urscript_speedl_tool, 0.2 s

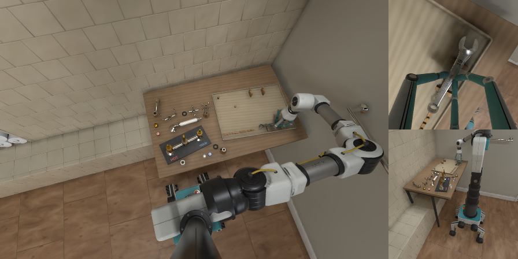R 523 1069 444, 0 100 0, 15 0 -99, 11, tips 0 -19 199, 5 7 196, -4 7 196. Base. Camera 1865, -1 93 36, 100 1 0

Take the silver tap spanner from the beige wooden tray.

speedl(in_tool([0.000, 0.002, -0.002, 0.00, 0.00, 0.00]), a=5)
rq_move(230)
set_thumb([0.000, 0.000, 0.000])
set_index([0.005, -0.002, 0.002])
set_middle([-0.007, -0.004, 0.005])
set_base([0.000, 0.000, 0.00])
